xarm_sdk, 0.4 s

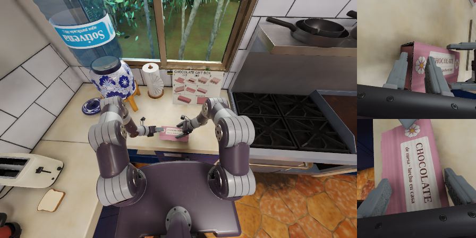R 436 -15 50, 2 71 -71, 99 -13 -10, 92. L 460 120 46, 37 -68 -64, -20 -72 66, 32. Base. Camera 15 -2 864, 55 -2 -83, -4 -100 0
right.set_servo_cartesian([436.2, -15.5, 50.2, -171.7, -44.3, 76.6])
right.set_gripper_position(836)
left.set_servo_cartesian([459.6, 119.9, 46.3, 133.9, -23.5, 7.4])
left.set_gripper_position(290)
base.move(0.0, 0.0, 0.0)

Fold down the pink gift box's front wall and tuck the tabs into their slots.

right.set_servo_cartesian([432.7, -14.7, 39.7, -184.1, -44.3, 84.8])
left.set_servo_cartesian([459.8, 120.3, 46.9, 134.0, -23.6, 7.3])
base.move(-0.1, -0.1, 0.0)
